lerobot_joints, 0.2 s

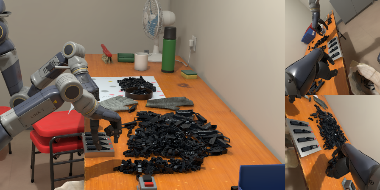R joints 67 38 -63 108 49 -78 -23, 491 -245 829, 16 -5 -99, 81 58 10, 32, tips 15 13 124, 16 78 125, 6 43 74, -9 40 67, -21 39 59. L joints 7 23 -20 111 39 -101 -45, 423 49 828, 14 0 -99, -28 96 -4, 9, tips 15 -30 125, 15 -64 126, 6 -44 74, -10 -40 66, -21 -39 60. Torso joints 479. Base. Camera 413 -1566 1377, 13 95 -28, 99 -12 4
{"right_j1.pos": 67.4, "right_j2.pos": 38.1, "right_j3.pos": -63.4, "right_j4.pos": 108.3, "right_j5.pos": 49.2, "right_j6.pos": -78.1, "right_j7.pos": -23.3, "right_grip.pos": 34, "right_thumb_x.pos": 15.2, "right_thumb_y.pos": 13.5, "right_thumb_z.pos": 124.4, "right_index_x.pos": 15.5, "right_index_y.pos": 78.1, "right_index_z.pos": 125.3, "right_middle_x.pos": 5.9, "right_middle_y.pos": 43.2, "right_middle_z.pos": 74.1, "right_ring_x.pos": -9.4, "right_ring_y.pos": 40.1, "right_ring_z.pos": 66.6, "right_little_x.pos": -21.0, "right_little_y.pos": 39.4, "right_little_z.pos": 59.3, "left_j1.pos": 7.5, "left_j2.pos": 22.9, "left_j3.pos": -19.7, "left_j4.pos": 110.8, "left_j5.pos": 38.8, "left_j6.pos": -100.8, "left_j7.pos": -45.3, "left_grip.pos": 9, "left_thumb_x.pos": 15.2, "left_thumb_y.pos": -29.8, "left_thumb_z.pos": 124.7, "left_index_x.pos": 15.3, "left_index_y.pos": -63.9, "left_index_z.pos": 125.8, "left_middle_x.pos": 6.3, "left_middle_y.pos": -43.8, "left_middle_z.pos": 74.5, "left_ring_x.pos": -9.5, "left_ring_y.pos": -40.0, "left_ring_z.pos": 66.0, "left_little_x.pos": -21.3, "left_little_y.pos": -38.6, "left_little_z.pos": 59.5, "t1.pos": 479.3, "forward.pos": 0.0, "left.pos": 0.0, "turn_left.pos": 0.0}

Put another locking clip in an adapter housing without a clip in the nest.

{"right_j1.pos": 53.3, "right_j2.pos": 39.5, "right_j3.pos": -62.0, "right_j4.pos": 104.6, "right_j5.pos": 32.9, "right_j6.pos": -76.3, "right_j7.pos": -0.4, "right_grip.pos": 19, "right_thumb_x.pos": 15.2, "right_thumb_y.pos": 22.5, "right_thumb_z.pos": 124.4, "right_index_x.pos": 15.5, "right_index_y.pos": 66.1, "right_index_z.pos": 125.3, "right_middle_x.pos": 5.9, "right_middle_y.pos": 43.2, "right_middle_z.pos": 74.0, "right_ring_x.pos": -9.5, "right_ring_y.pos": 40.2, "right_ring_z.pos": 66.6, "right_little_x.pos": -20.9, "right_little_y.pos": 39.5, "right_little_z.pos": 59.3, "left_j1.pos": 14.2, "left_j2.pos": 13.8, "left_j3.pos": -16.1, "left_j4.pos": 122.5, "left_j5.pos": 37.8, "left_j6.pos": -101.6, "left_j7.pos": -48.4, "left_grip.pos": 10, "left_thumb_x.pos": 15.3, "left_thumb_y.pos": -30.4, "left_thumb_z.pos": 124.7, "left_index_x.pos": 15.1, "left_index_y.pos": -63.7, "left_index_z.pos": 125.8, "left_middle_x.pos": 6.3, "left_middle_y.pos": -43.2, "left_middle_z.pos": 73.9, "left_ring_x.pos": -9.6, "left_ring_y.pos": -40.2, "left_ring_z.pos": 65.4, "left_little_x.pos": -21.3, "left_little_y.pos": -39.3, "left_little_z.pos": 60.3, "t1.pos": 479.4, "forward.pos": 0.1, "left.pos": 0.0, "turn_left.pos": 0.0}
